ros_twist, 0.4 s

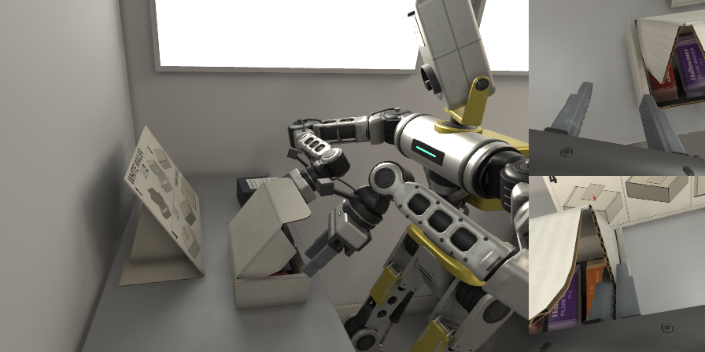R 477 -92 119, 82 -4 -57, -4 -100 1, 2. L 458 183 149, 57 -15 -81, -39 -91 -11, 52. Base. Camera 677 694 551, -21 -90 -39, -98 22 3

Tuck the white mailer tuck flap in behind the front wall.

right_twist: {linear: {x: 0.000, y: 0.000, z: 0.000}, angular: {x: 0.00, y: 0.00, z: 0.00}}
right_gripper: {position: 0.000}
left_twist: {linear: {x: -0.005, y: -0.013, z: 0.107}, angular: {x: 0.11, y: 0.05, z: -0.70}}
left_gripper: {position: 0.052}
cmd_vel: {linear: {x: 0.000, y: 0.000}, angular: {z: 0.000}}
